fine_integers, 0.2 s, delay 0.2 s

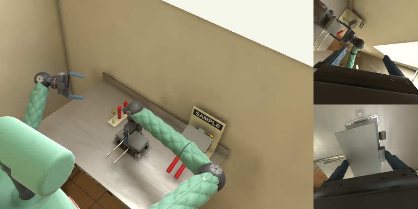R 700 146 111, -1 -1 -100, 100 -1 -1, 107. L 642 461 320, 45 -89 0, 35 18 92, 110. Camera -50 -414 1348, 60 35 -72, 59 -80 10
70040,14650,11119,-22377,-22049,130,10679,64209,46055,31980,14264,6652,474,10985

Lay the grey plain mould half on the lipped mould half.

70523,15057,10878,-22165,-21852,-304,9674,64197,46049,31992,14264,6651,475,10985
